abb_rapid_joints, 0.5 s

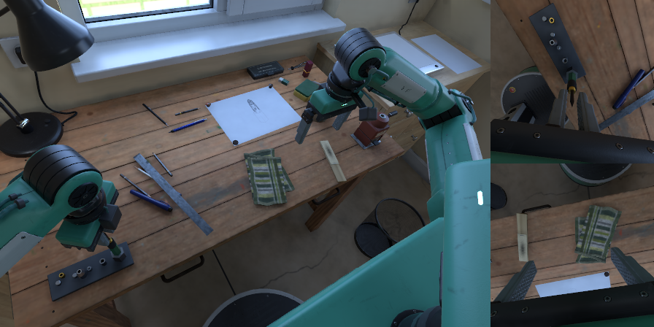R joints 85 52 -57 124 -76 115 -105, 441 -238 229, 0 0 -100, 0 100 0, 110. L joints 81 63 -69 129 95 -103 -60, 435 279 143, 1 0 -100, 82 -58 0, 16. Torso joints 482. Base. Camera 158 205 699, 46 -39 -80, -48 -87 14
T_ROB_R: MoveAbsJ [84.6,51.9,-57.5,124.4,-76.1,115.0,-105.4], vmax, fine, tool0;
T_ROB_R: g_MoveTo 110.0;
T_ROB_L: MoveAbsJ [81.3,63.4,-68.9,129.4,95.0,-102.5,-59.5], vmax, fine, tool0;
T_ROB_L: g_MoveTo 15.8;
Set_torso [481.8];
Set_base [0.0,0.0,0.0];

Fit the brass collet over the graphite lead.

T_ROB_R: MoveAbsJ [84.7,51.8,-57.4,124.3,-76.0,115.1,-105.4], vmax, fine, tool0;
T_ROB_L: MoveAbsJ [85.3,63.2,-68.8,128.6,98.7,-104.4,-58.7], vmax, fine, tool0;
Set_torso [480.5];
Set_base [0.2,-0.2,0.0];
